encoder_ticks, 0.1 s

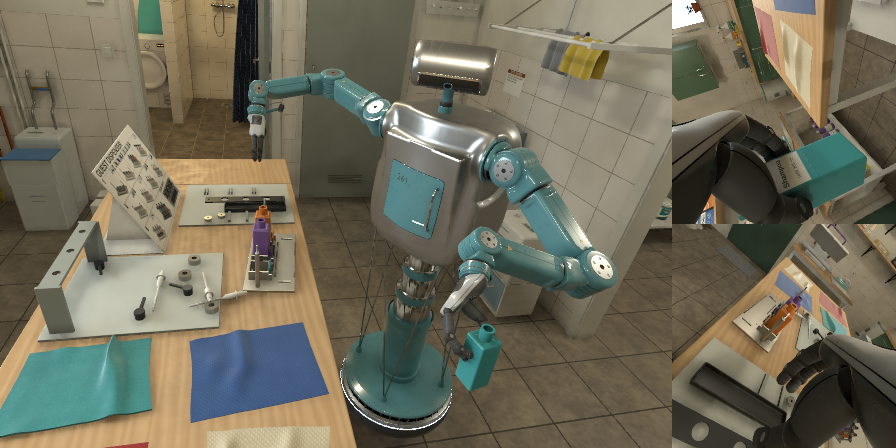R joints 57 105 -62 87 137 -71 -78, 325 -552 194, 0 0 -100, 61 79 0, 53, tips 15 13 124, 21 80 125, 4 81 126. L joints 8 58 -9 132 -2 -81 -4, 459 462 177, 27 84 -47, -95 30 0, 40, tips 16 -18 124, 24 -73 126, 7 -73 125. Torso joints 358. Base. Camera 1053 694 740, -58 -64 -49, -77 63 8
2697,3247,1347,3036,3603,1238,1159,53,15,13,124,21,80,125,4,81,126,2139,2710,1942,3545,2028,1126,1998,40,16,-18,124,24,-73,126,7,-73,125,358,0,0,2048

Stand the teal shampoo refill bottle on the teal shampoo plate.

2697,3246,1347,3035,3603,1238,1159,53,15,13,124,21,80,125,4,81,126,2170,2689,1888,3580,2031,1153,1962,26,17,-37,121,23,-63,124,6,-64,122,358,0,0,2048
